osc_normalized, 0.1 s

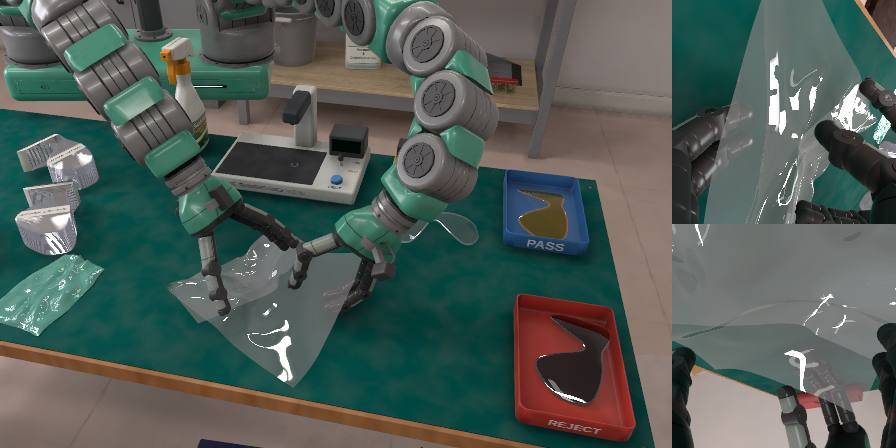R 732 301 53, 29 53 -80, -83 55 6, 126, tips 0 -75 146, 12 74 147, -12 74 147. L 767 386 48, 7 -64 -77, 8 -76 64, 45, tips 0 31 146, 12 -30 147, -12 -31 147. Camera 1374 394 621, -80 3 -60, 3 100 1

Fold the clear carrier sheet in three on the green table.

[0.001, 0.025, -0.049, 0.007, -0.008, -0.029, -1.00, 0.000, 0.000, 0.000, 0.000, 0.000, 0.000, 0.000, 0.000, 0.000, 0.000, -0.001, 0.000, 0.000, 0.000, 0.000, 0.29, 0.000, 0.000, 0.000, 0.000, 0.000, 0.000, 0.000, 0.000, 0.000]
